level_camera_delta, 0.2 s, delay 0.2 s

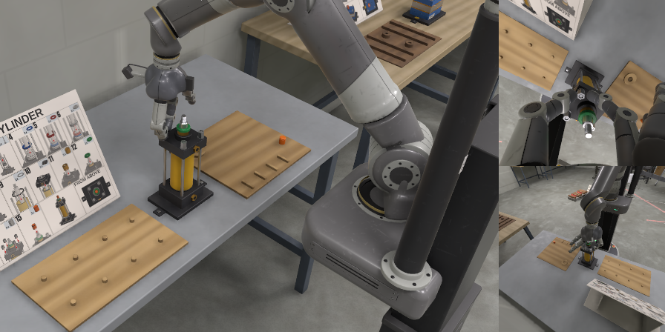R -121 882 1253, 0 100 0, 21 0 98, 17, tips 0 -21 175, 30 124 157, 0 19 178, -30 124 157. Base. Camera 1101, 6 62 79, 100 -10 0

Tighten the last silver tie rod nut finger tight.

R500500500500500500483t500504500i500500500m500493500r500500501
